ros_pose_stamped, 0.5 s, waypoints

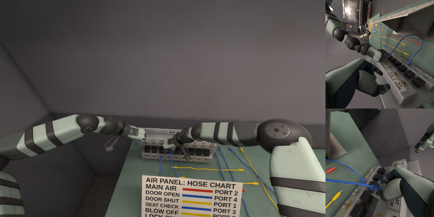R 522 11 1025, 22 -9 -97, 6 99 -8, 3, tips 12 27 105, 13 47 106, 5 38 53, -9 36 47. L 506 162 1133, 50 0 -86, -1 100 0, 16, tips 12 -19 104, 13 -60 106, 5 -36 62, -9 -34 55. Base. Camera 143 11 1593, 81 9 -58, 11 -99 0
right_pose: {position: {x: 0.5216, y: 0.0114, z: 1.0246}, orientation: {x: 0.026, y: 0.992, z: -0.044, w: 0.113}}
right_gripper: {position: 0.0029}
right_thumb: {thumb_x: 0.0115, thumb_y: 0.0268, thumb_z: 0.1051}
right_index: {index_x: 0.0134, index_y: 0.0471, index_z: 0.1060}
right_middle: {middle_x: 0.0055, middle_y: 0.0376, middle_z: 0.0531}
right_ring: {ring_x: -0.0086, ring_y: 0.0365, ring_z: 0.0469}
left_pose: {position: {x: 0.5061, y: 0.1623, z: 1.1334}, orientation: {x: -0.003, y: 0.966, z: -0.001, w: 0.260}}
left_gripper: {position: 0.0163}
left_thumb: {thumb_x: 0.0120, thumb_y: -0.0193, thumb_z: 0.1042}
left_index: {index_x: 0.0129, index_y: -0.0600, index_z: 0.1056}
left_middle: {middle_x: 0.0053, middle_y: -0.0364, middle_z: 0.0624}
left_ring: {ring_x: -0.0088, ring_y: -0.0337, ring_z: 0.0550}
base: {forward: 0.0000, left: 0.0000, turn_left: 0.000}

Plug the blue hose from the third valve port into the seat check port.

right_pose: {position: {x: 0.5227, y: 0.0014, z: 1.0046}, orientation: {x: 0.023, y: 0.992, z: -0.048, w: 0.113}}
right_gripper: {position: 0.0007}
right_thumb: {thumb_x: 0.0158, thumb_y: 0.0428, thumb_z: 0.1001}
right_index: {index_x: 0.0158, index_y: 0.0332, index_z: 0.1010}
right_ring: {ring_x: -0.0086, ring_y: 0.0349, ring_z: 0.0483}
left_pose: {position: {x: 0.5059, y: 0.1621, z: 1.1333}, orientation: {x: -0.003, y: 0.966, z: 0.000, w: 0.260}}
left_gripper: {position: 0.0162}
left_thumb: {thumb_x: 0.0122, thumb_y: -0.0200, thumb_z: 0.1043}
left_index: {index_x: 0.0126, index_y: -0.0602, index_z: 0.1051}
left_middle: {middle_x: 0.0052, middle_y: -0.0366, middle_z: 0.0623}
left_ring: {ring_x: -0.0088, ring_y: -0.0336, ring_z: 0.0546}
base: {forward: 0.0001, left: -0.0004, turn_left: 0.000}
